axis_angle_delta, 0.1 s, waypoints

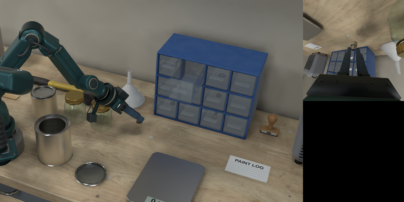R 428 -82 957, 69 5 -72, -12 99 -4, 14. Camera 2 -1109 1782, 34 75 -57, 92 -39 4

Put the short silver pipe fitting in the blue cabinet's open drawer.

position: 0.0 0.0 9.1; rotation: -0.15 -0.61 -0.78 10.0; gripper: 0.0
